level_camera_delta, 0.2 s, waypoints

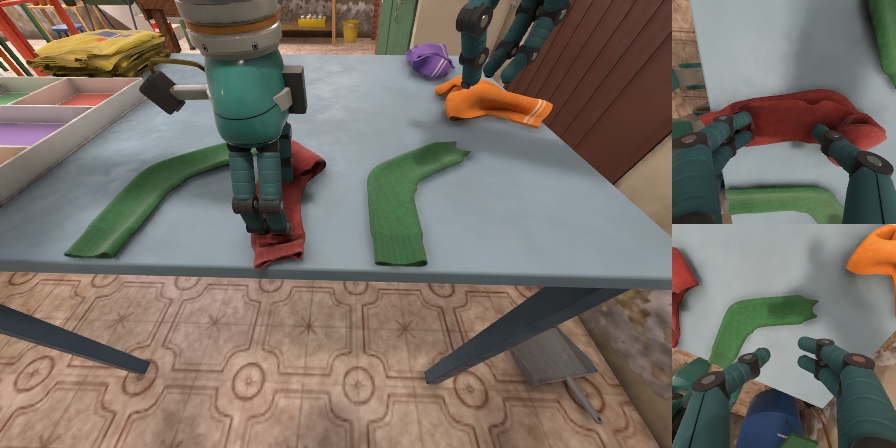R 161 81 291, 0 100 0, 87 0 50, 30, tips 0 -24 145, 12 23 147, -12 23 146. L -66 190 213, 1 100 6, 4 -6 100, 66, tips 0 40 146, 12 -43 146, -12 -44 146. Base. Head 0 49. Camera 214, 0 75 66, 100 0 0

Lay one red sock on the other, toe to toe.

R500500500t500500500i500500500m500500500 L500501500500500500495t500495499i500503500m500503500 B500500500
